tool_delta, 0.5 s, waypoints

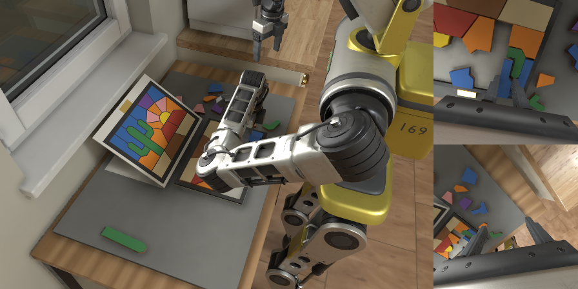R 165 638 966, 0 100 0, 76 0 65, 81. L 98 788 735, 0 100 0, 34 0 94, 26. Base. Camera 839, 0 75 66, 100 0 0

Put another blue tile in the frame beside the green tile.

R500500500 L499500504500500500497 B500500500
